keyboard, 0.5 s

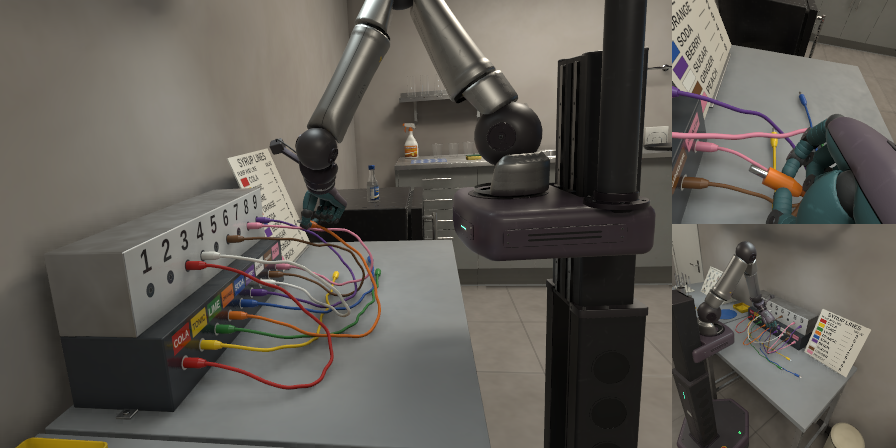R -73 241 1076, -36 91 19, 47 1 88, 2, tips 17 34 106, 18 58 108, 6 45 63, -10 42 56, -22 42 51. Base. Camera 416, -1 21 98, 100 7 0

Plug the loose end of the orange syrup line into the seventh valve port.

> a88 f7 w3 q13 j1 x2
